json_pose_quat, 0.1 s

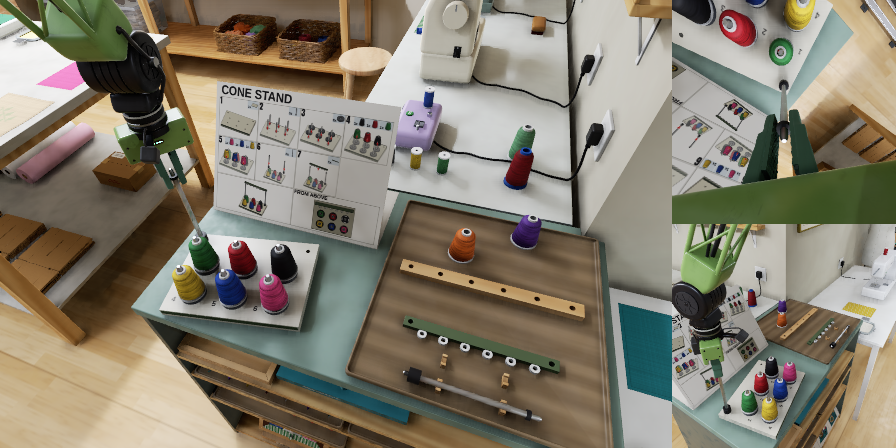R 810 295 190, 0 0 -100, -84 55 0, 14. Camera 435 -260 683, 60 34 -73, 44 -90 -6
{"arm": {"position": [0.810, 0.295, 0.190], "rotation": [0.000, -0.475, 0.880, 0.001], "gripper": 0.014}}

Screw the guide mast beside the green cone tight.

{"arm": {"position": [0.810, 0.295, 0.191], "rotation": [0.000, -0.436, 0.900, 0.001], "gripper": 0.000}}
